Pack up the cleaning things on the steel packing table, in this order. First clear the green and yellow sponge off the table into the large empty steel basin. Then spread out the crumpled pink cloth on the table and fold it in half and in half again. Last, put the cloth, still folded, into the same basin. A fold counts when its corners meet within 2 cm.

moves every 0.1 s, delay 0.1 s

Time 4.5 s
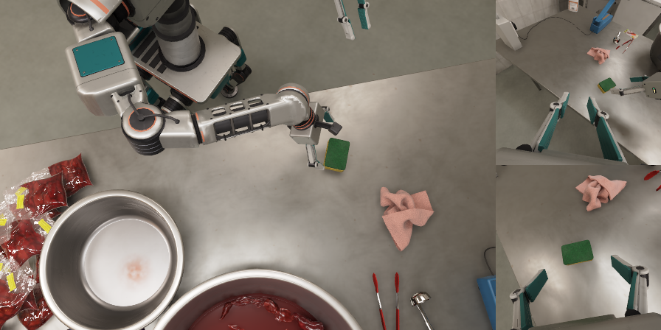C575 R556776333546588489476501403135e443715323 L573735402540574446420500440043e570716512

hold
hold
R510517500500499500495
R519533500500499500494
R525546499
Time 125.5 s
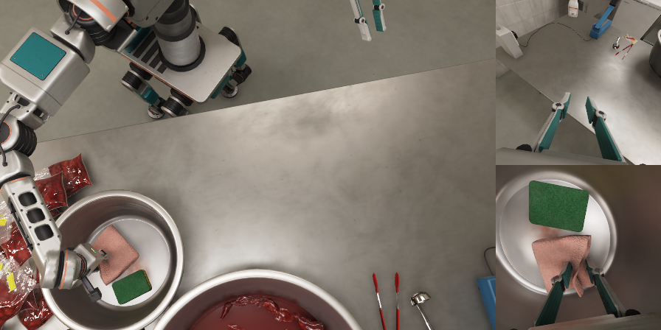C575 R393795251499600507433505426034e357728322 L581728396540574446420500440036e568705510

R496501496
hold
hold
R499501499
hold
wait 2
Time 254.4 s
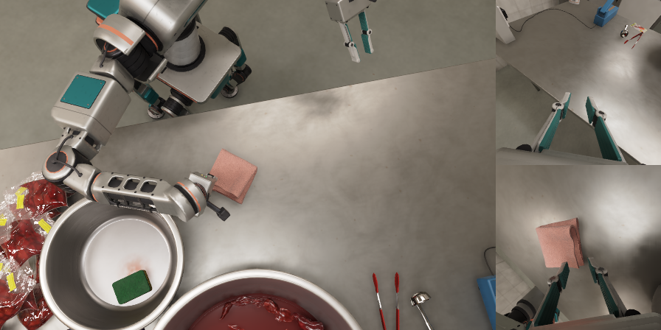C575 R471785303511595529462531413045e386746307 L581756396540574446420500440037e579725510

R501491510495524501500
R501489515494534502500
R501490516493538502504
R501495515493540502500
R501498514493540501506
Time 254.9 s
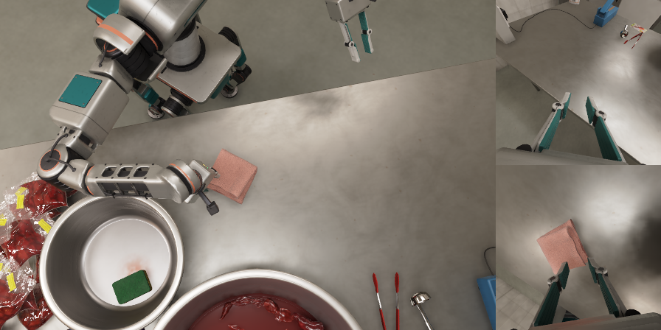C575 R471782308518597516431524432049e381747309 L581756396540574446420500440037e579725510

R502499514494541501500
R502499514494541501503e497496500
R502500514494541502500
R502501514493540502500
R501501514493540502500
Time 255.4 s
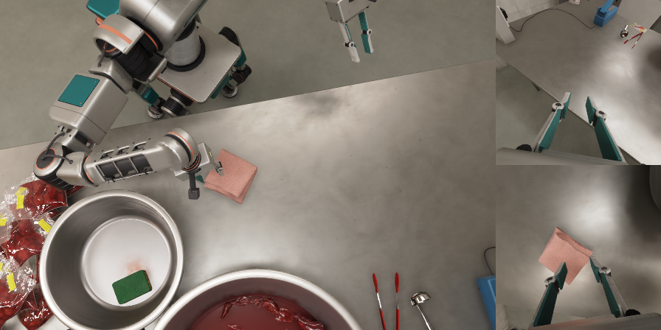C575 R472782313519598497404518476054e381746309 L581756396540574446420500440037e579725510

R501501513494538501500
R500500510496529501500
R501500506498517500503
R500500502499507500500
hold
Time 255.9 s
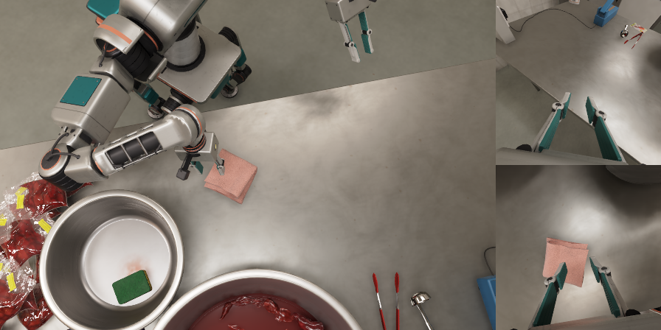C575 R472782317515598485402516510057e385744308 L581756396540574446420500440037e579725510

hold
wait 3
R500516497502500500500
R500530494504499500500
R500539492505499500500
R500537493
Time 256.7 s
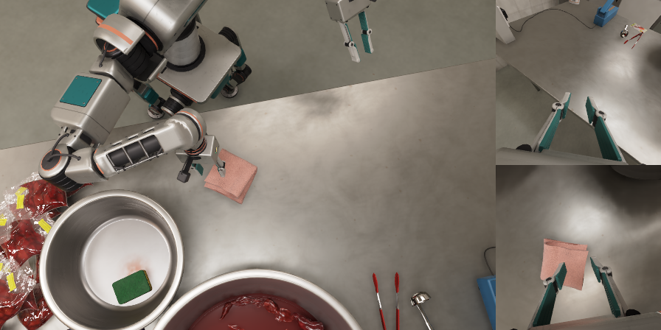C575 R472789315514598488402516510057e383747308 L581756396540574446420500440037e579725510

R500531496
R501525499501500499500
R503517499
R507509499501500500480
R510503499500500500500
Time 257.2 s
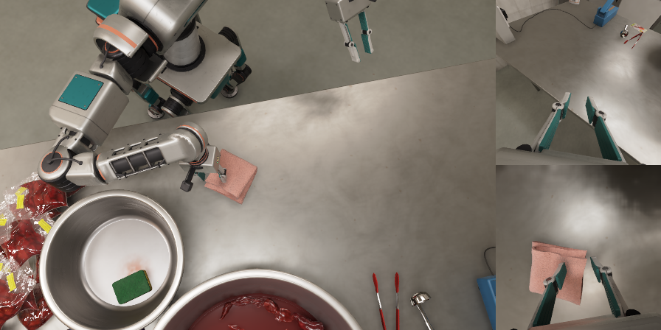C575 R473797314515598490402516511057e382750308 L581756396540574446420500440037e579725510

R514502498500500500462
R515502498
R512502499500500501490
R509503499500500501490e510495497
R506503499500500501490e506495499 Le499497501
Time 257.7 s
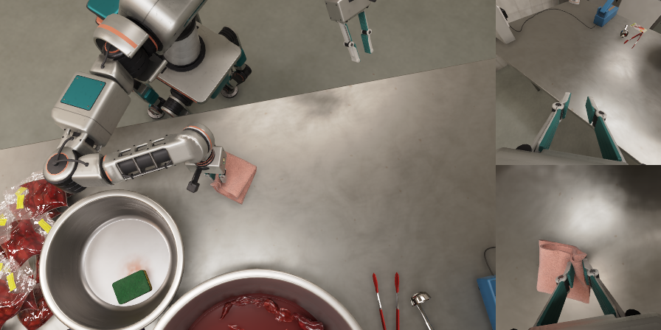C575 R478797314515598490402516511016e386748307 L581756396540574446420500440037e579725510

R503504500500500500490
R500504500500500500494
R500504500500500500494
R500504500500500501494
R500504500
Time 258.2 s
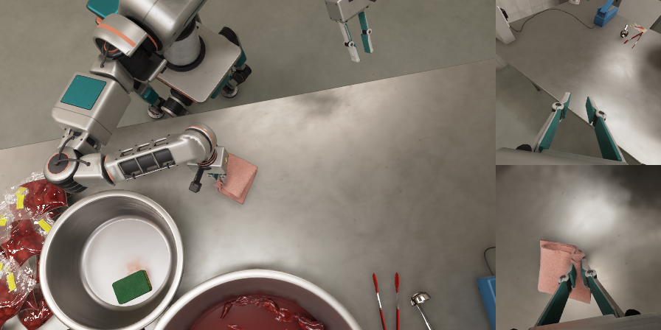C575 R479797314515598489402517511011e387747307 L581756396540574446420500440037e579725510

R499504500500500501495
R499504500501500501495
R499504500501500501495
hold
hold
hold
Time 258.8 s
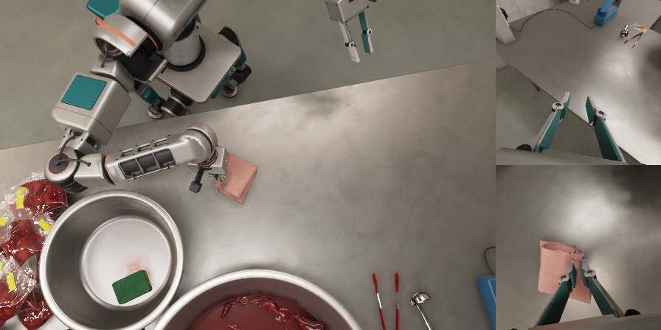C575 R479797314515598490402516511010e387747307 L581756396540574446420500440037e579725510

R502494500
R505484500
R507474499
R508468499
R509465500
R508467500
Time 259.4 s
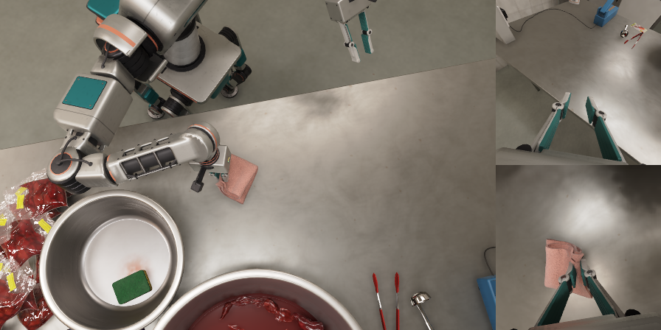C575 R481790313515598490402516511010e391744306 L581756396540574446420500440037e579725510

R507477500
R504487500
R501495500
hold
hold
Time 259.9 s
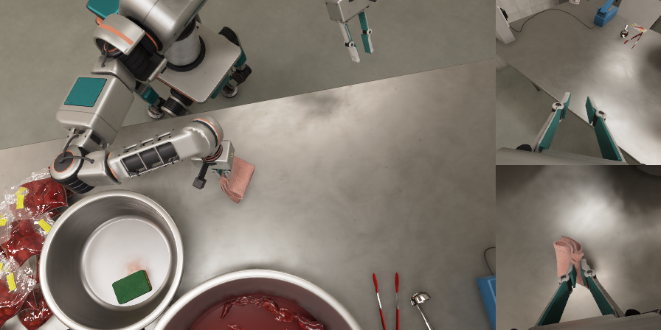C575 R482783313514598490402515511010e393741306 L581756396540574446420500440037e579725510

hold
R500499500 L500499500
R500493500499499499500e499498501 L499492500e498496500
R499483500499499498500e498493502 L498481501499500499500e494489502
R499472501e499487504 L497469502499500498500e490481503
R498464501499500498500e500480505 L497462502e486475503
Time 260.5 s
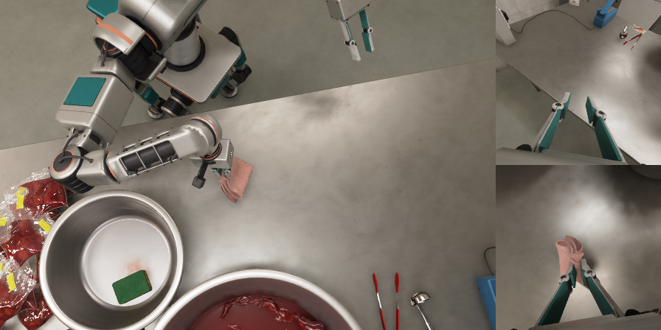C575 R482778313516598489402517510010e393740306 L581751396541573446420501440037e578722511

R499463501e501476506 L498461502499500499500e485472503
R499470500e500476506 L499470500e486475503
R500475500e500476506 L500475500e487476503
R500478500e500478506 L501478500e488478502
R500477500e500476506 L501477500e488478502
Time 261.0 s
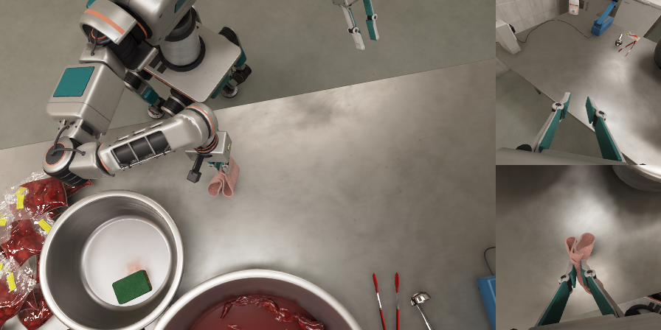C575 R482766313517598489402518510010e393731309 L580738397542573445420501440037e572712512

R500477500e500476506 L501478500e488478501
R501477499500500500500e501475506 L501479499501500501500e488477501
R501477499500500501500e502475506 L502480499e489477500
R501480499e502476506 L502482498e490478499
R501486500501500501500e502480505 L503488499501500501500e493482500
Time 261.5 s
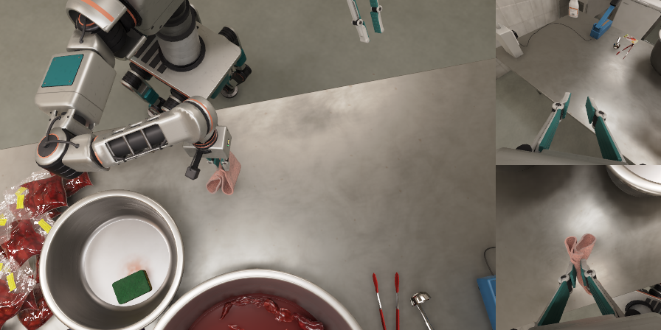C575 R482756313516598489402517510010e393721311 L581729396541573446420501440037e568703512

R501494500e502490503 L503496499
L502501499
R501501499
R501500499500500500500
R500498500
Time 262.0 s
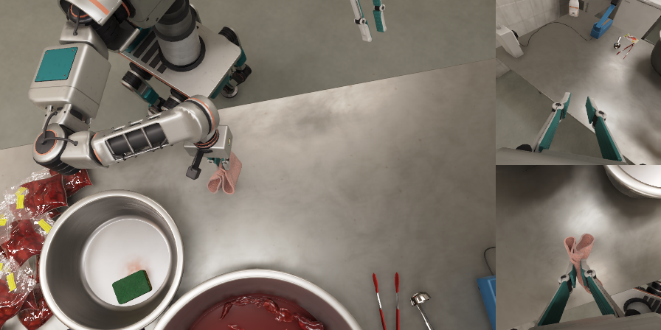C575 R483756313515598490402516510010e393719312 L581729396540574446420500440037e567700512

hold
hold
hold
hold
hold
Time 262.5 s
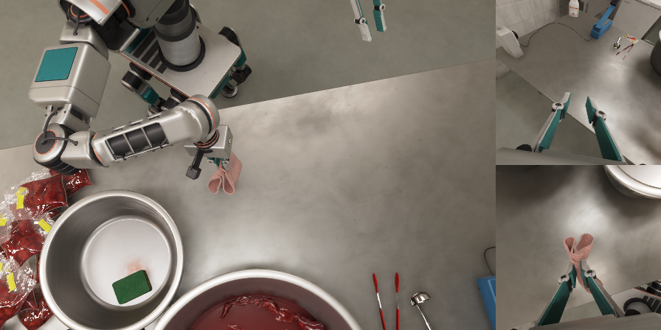C575 R483755313515598490402516510010e394719312 L581728396540574446420500440037e567700512

hold
hold
hold
R489485491498494500500
R478471481496487499500
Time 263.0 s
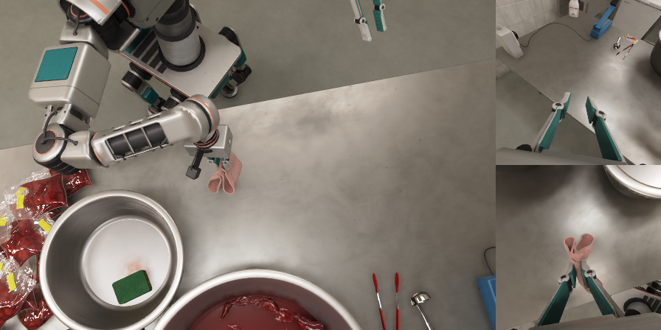C575 R482755313515598489402516509010e393718312 L581728396540574446420500440037e567700512

R467458473494482498500
R463455470493480498500
R461456469493479498500
R460459467493479498500
R457465464493480498500
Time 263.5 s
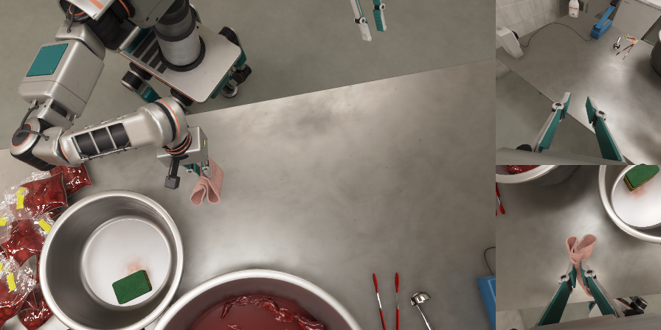C575 R467737300522597486404519480010e380714314 L581728396540574446420500440037e567700512

R453472462493481498500
R451482459493483498500
R449490458494484499500
R449495457495485499500
R448499457495485499500
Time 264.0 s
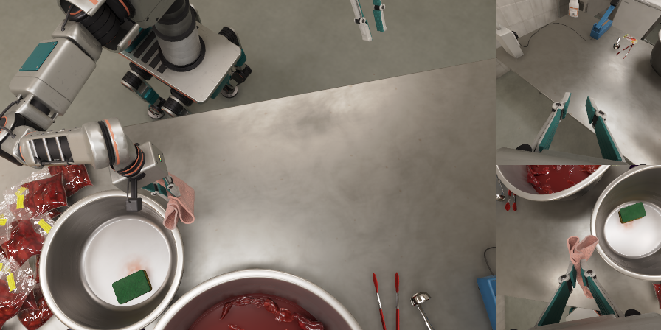C575 R450731286527595484410519460010e366717318 L581728396540574446420500440037e567700512

R448500457495485499500
R448501457494486499500
R448501456494486499500
R448501456494486499500
R448504457495486499500
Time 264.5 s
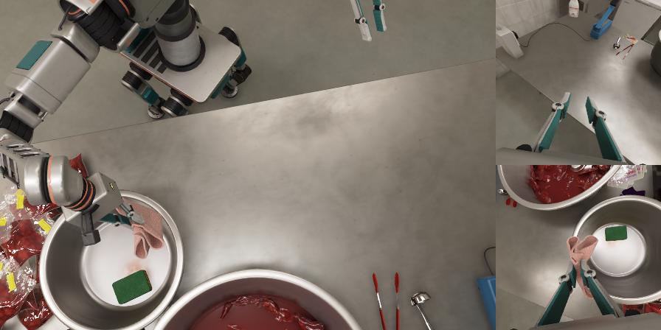C575 R430731270532593484420518443010e357722322 L581728396540574446420500440037e567700512

R450508459496486499500
R458522467499488500500
R467536477501490501500
R480549488504493502500
R489556497507496502500
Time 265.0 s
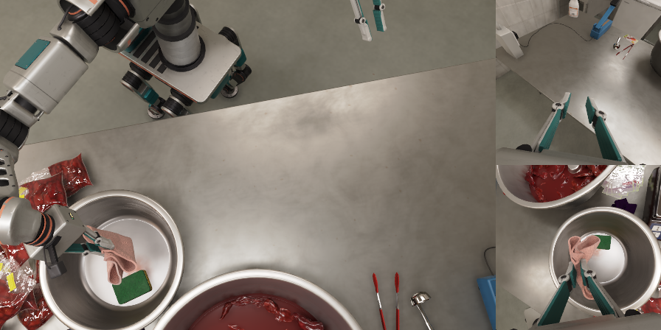C575 R414742257534593490430518431010e353725324 L581728396540574446420500440037e567700512

R495559502508497502500
R497559505509498502500
R498556505510498502500
R498553504510498502500
R497550502510498501500
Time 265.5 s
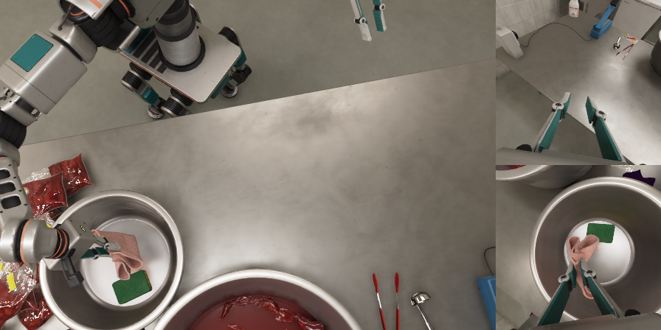C575 R412762259532595501431524432010e350728326 L581728396540574446420501440037e567700512

R494547500509498501500
R491542495507498501500
R488538491506498501500
R486535488
R485534487502499501500
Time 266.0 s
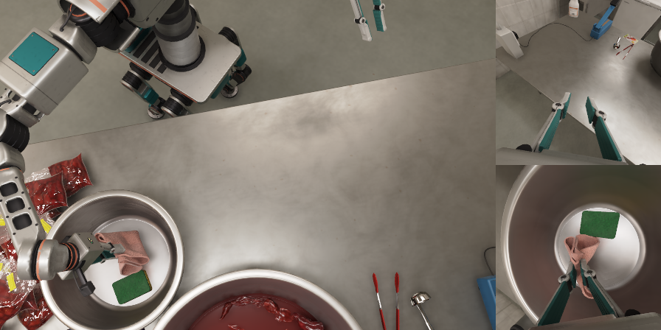C575 R409779257530595512432530432010e353728324 L581728396540574446420500440037e567700512

R486533488500500502500
R488532489499500502500
R490531490498500503500
R491530491497500502500
R494522494
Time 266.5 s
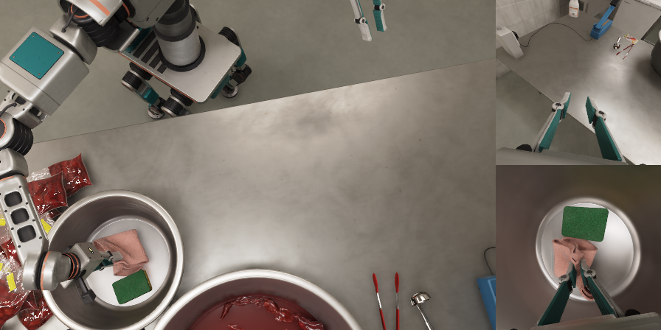C575 R405791253527596511432527432010e354728323 L581728396540574446420500440037e567700512

R496513496498500501500
hold
hold
hold
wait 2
R501485502502500498500
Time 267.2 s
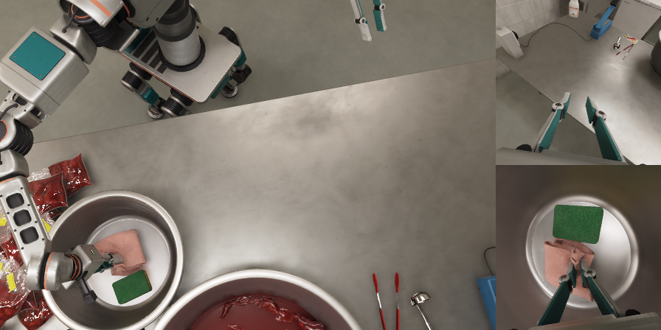C575 R404795252526596509431526432010e354729323 L581728396540574446420500440037e567700512

R502470504505500496500
R502456505507500493500
R504451506509499492500
R508451507511499489500
R514454507514499487500
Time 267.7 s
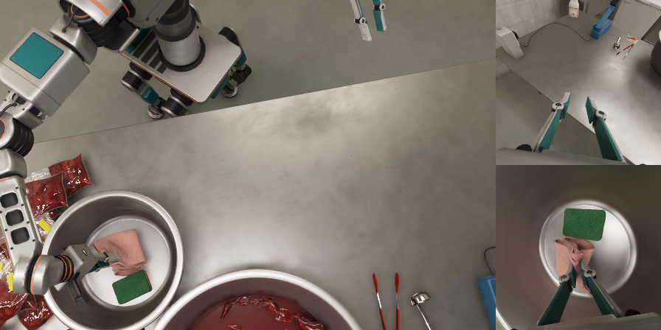C575 R404782253533593515433534434010e356727322 L581728396541574446420501440037e567700512

R524464508519500483500
R533477509521500480500
R536496508520500481500
R533510507515500485500
R522513504509500490500
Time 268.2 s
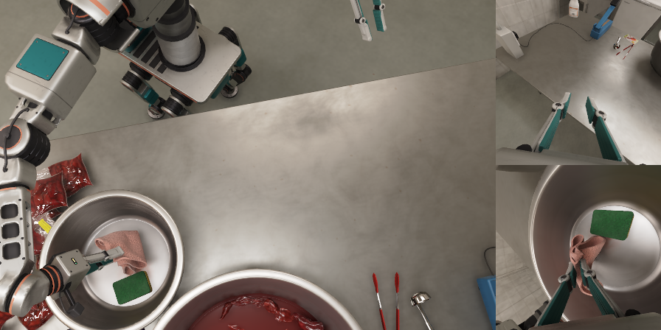C575 R414772256552577536445563445010e372726316 L581728396541574446420501440037e567700512

R512510503
hold
hold
hold
R500500500
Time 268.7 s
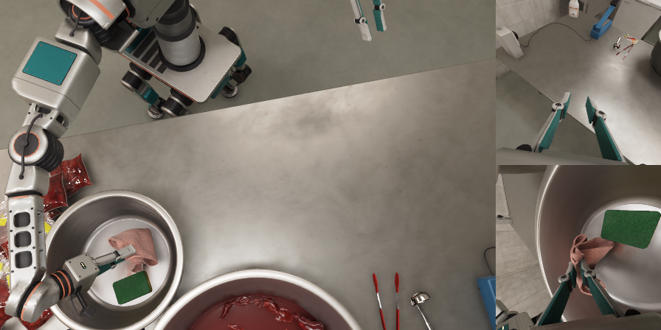C575 R418775257557572540449569449010e374728315 L581728396540574446420501440037e567700512

hold
hold
R500500500501500499500
hold
R501493502499500501500
R502480504495500505500
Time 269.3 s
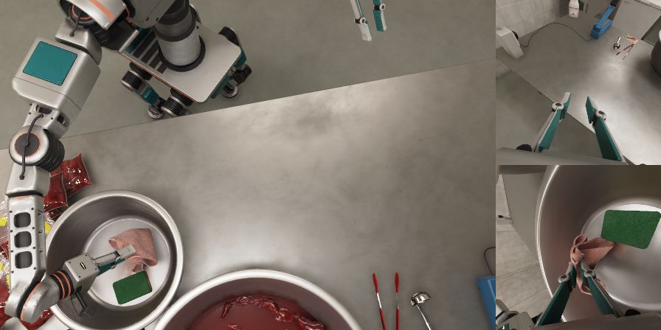C575 R418775257557572540449569449010e375728315 L581728396540574446420500440037e567700512

R507473507492500509500
R514474511488500512500
R522485513487500512500
R527499513487500512500
R525506511490500509500
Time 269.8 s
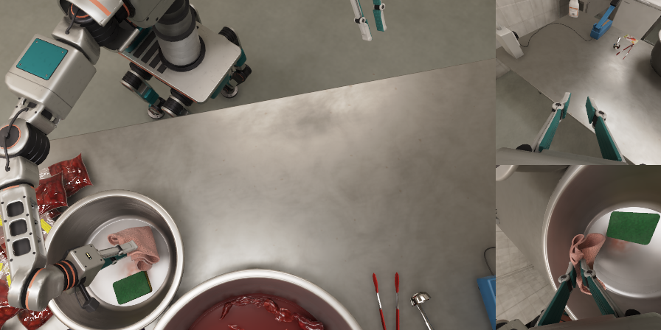C575 R423767260547583531441555441010e364725319 L581728396540574446420500440037e567700512

hold
hold
hold
hold
hold
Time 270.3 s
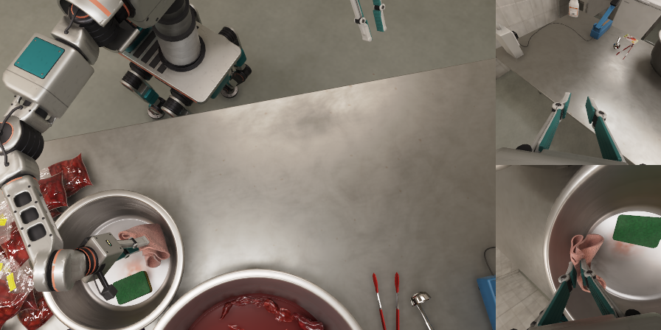C575 R428769262542587525438547438010e362726319 L581728396540574446420501440037e567700512

R500500500499500501500
hold
R500500500
hold
hold
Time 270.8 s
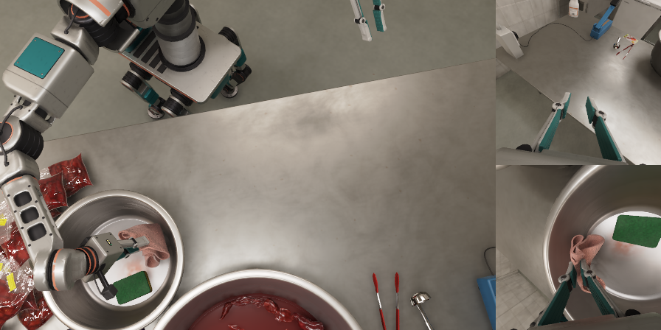C575 R428769262541588525437547437010e362726319 L581728396540574446420501440037e567700512

hold
hold
hold
hold
hold
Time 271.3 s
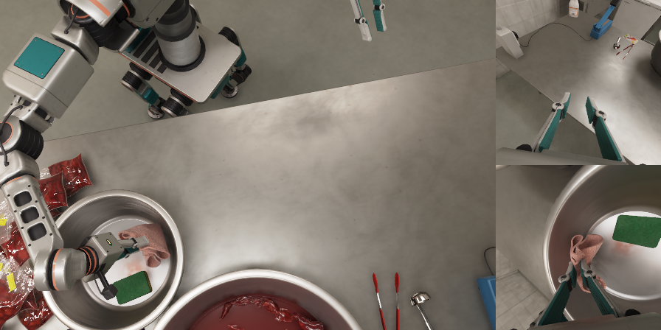C575 R428769262541588525437547437010e362726319 L581728396540574446420501440037e567700512

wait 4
R502509502
R503518503
R499526502500500500500
R492526499501501498500
R482523494502501497500
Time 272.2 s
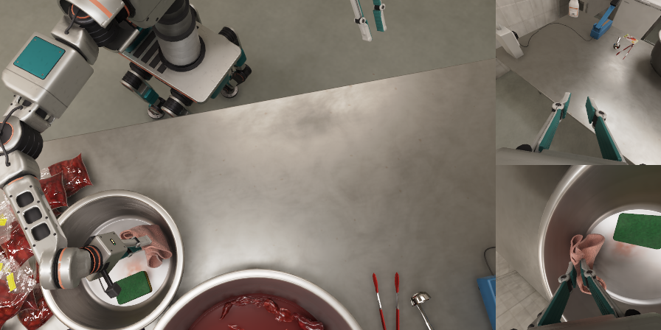C575 R428775263541588525438547438010e361727320 L581728396540574446420500440037e567700512

R473518490503500496500
R466515487503500497500
R462514485503500498500
R460514484501500499500
R460515484499500501500
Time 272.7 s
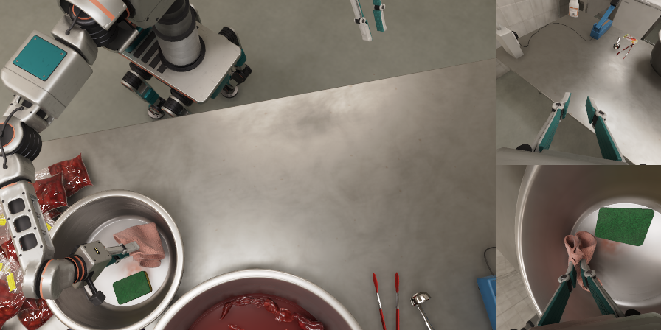C575 R416782258545585528440552440010e361728320 L581728396540574446420500440037e567700512

R461516485496500504500
R464517487493500507500
R468519488490500510500
R474520490488500512500
R480521492487500514500
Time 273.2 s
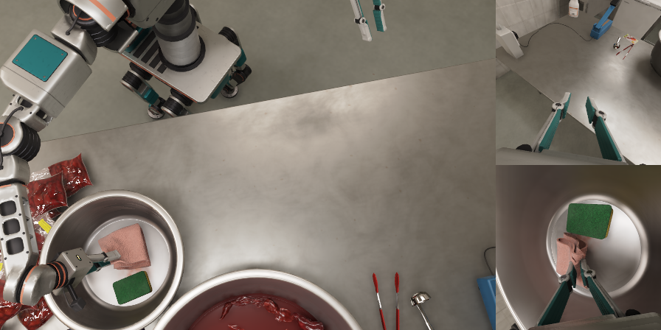C575 R402789253538590521436542436010e358728322 L581728396540574446420500440037e567700512

R487519494487500514500
R493513496490500510500
hold
hold
hold
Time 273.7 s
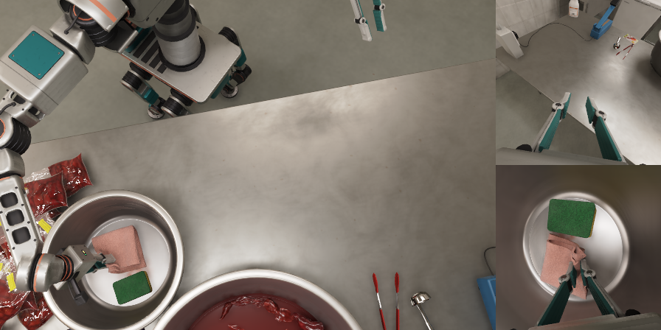C575 R399793252526596510432526432009e353728324 L581728396540574446420500440037e567700512

R500501500
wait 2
R501496500501500499500
R502491500502500498500
R503488500503500496500
R503488500504500496500
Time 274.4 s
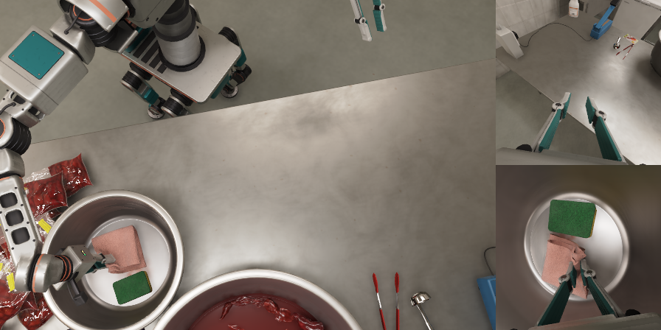C575 R399792252528595511432528432010e353728324 L581728396540574446420501440037e567700512

hold
R502495500502500498500
R501498500
hold
hold
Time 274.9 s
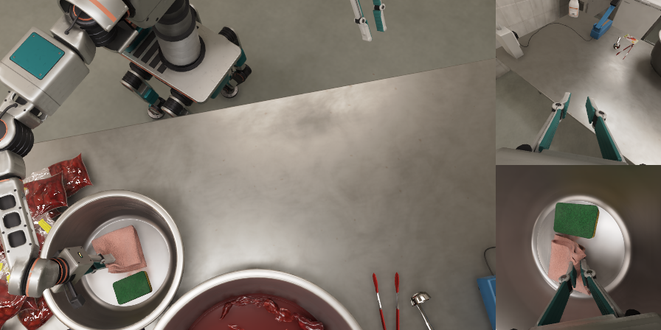C575 R400790252531594514433532433010e355728323 L581728396540574446420501440037e567700512

hold
R498499498499500501510
R496497497498500502520
R495496495497500503500
R494495495495500505529
R494496494494500506500
R494498494493500507513
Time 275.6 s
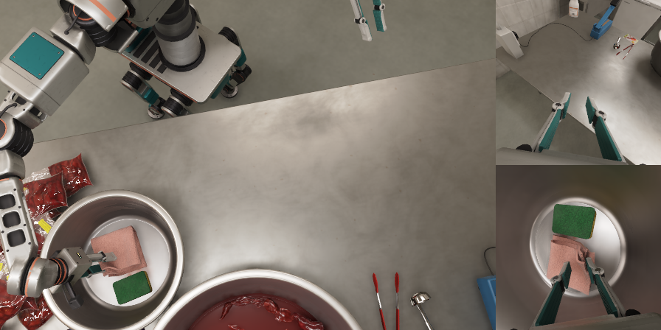C575 R398788250527596510432526432043e354728324 L581728396540574446420501440037e567700512

R493500493494500506500
R494503493495500505513
R494504493495500505500
R495505494495500504500
R496504496
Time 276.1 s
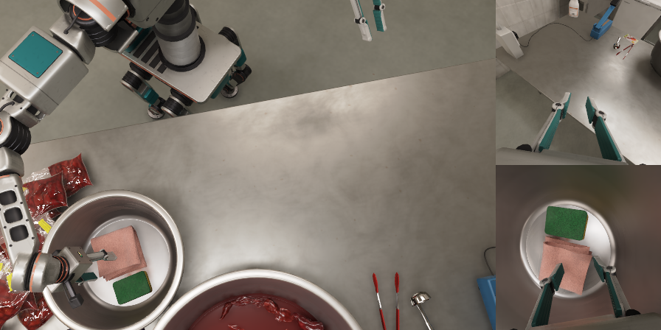C575 R396789248520598503430516430068e353728324 L581728396540574446420501440037e567700512

R497502498498500502500
hold
hold
R500500500
hold
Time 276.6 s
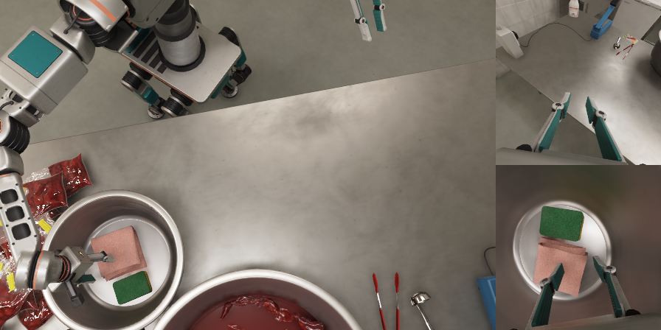C575 R395790247518598501430513430068e352728325 L581728396540574446420501440037e567700512

hold
R500501501503507499496
R500500501505515498491
R499500502507521498500
R499501502508524497494
R500504502508524497500
R501507502508523497500
